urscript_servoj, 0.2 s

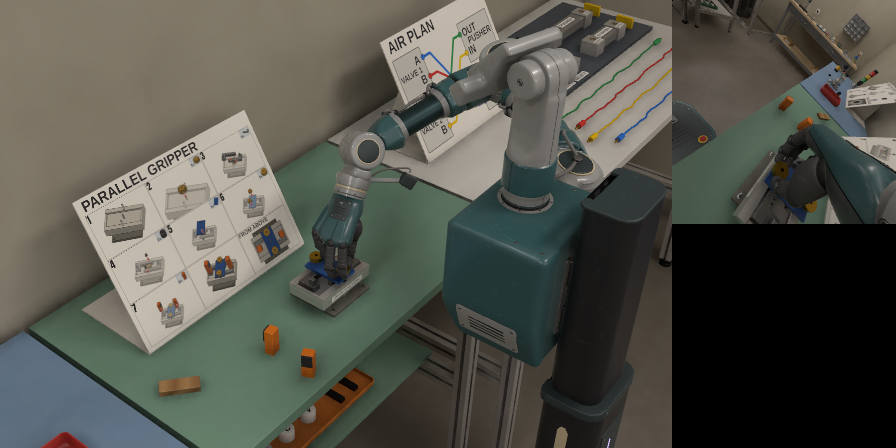R joints 101 45 -113 115 119 -45 -50, 406 -22 77, 1 0 -100, -22 98 0, 17, tips 16 30 124, 24 62 125, 6 63 125, -10 41 59, -22 41 53. Torso joints 624. Base. Camera -443 1046 1162, 51 -63 -59, -78 -63 0
servoj([1.7666, 0.7934, -1.9733, 2.0155, 2.0728, -0.7859, -0.8678])
rq_move(209)
set_thumb([0.016, 0.030, 0.124])
set_index([0.024, 0.062, 0.125])
set_middle([0.006, 0.063, 0.125])
set_ring([-0.010, 0.041, 0.059])
set_little([-0.022, 0.041, 0.053])
set_torso([0.624])
set_base([0.000, 0.000, 0.0000])

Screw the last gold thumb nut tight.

servoj([1.9138, 0.8053, -2.1560, 2.1349, 1.8308, -0.5426, -0.3826])
rq_move(249)
set_thumb([0.016, 0.047, 0.118])
set_index([0.022, 0.052, 0.122])
set_middle([0.006, 0.052, 0.121])
set_ring([-0.010, 0.041, 0.057])
set_little([-0.022, 0.041, 0.051])
set_base([0.000, 0.000, -0.0002])
